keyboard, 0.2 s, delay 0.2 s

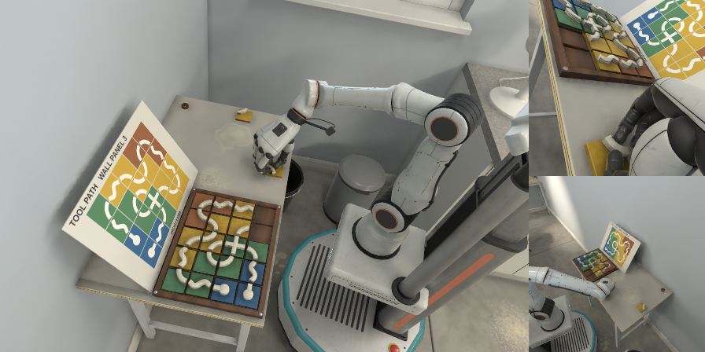R 124 922 784, -5 100 -3, -79 -6 -61, 1, tips 24 49 155, 26 81 157, 9 62 105, -14 57 94, -30 56 84. Base. Camera 930, 9 77 63, 99 -11 0

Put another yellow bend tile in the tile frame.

> r3 x1 thumb 0 1 0 index 0 -1 -1 middle 0 1 -3 ring 0 0 -3 little 0 1 -2
